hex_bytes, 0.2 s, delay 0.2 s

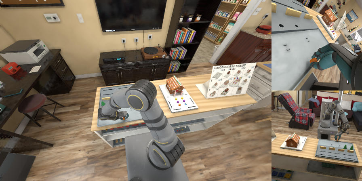R -91 667 295, 0 100 0, 91 0 42, 10, tips 12 27 105, 21 48 106, 5 50 105. Base. Camera 1554, 0 76 65, 100 0 0

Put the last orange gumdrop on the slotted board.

7AB9E27427E17B6853FFF800800800800800800800800800800800800
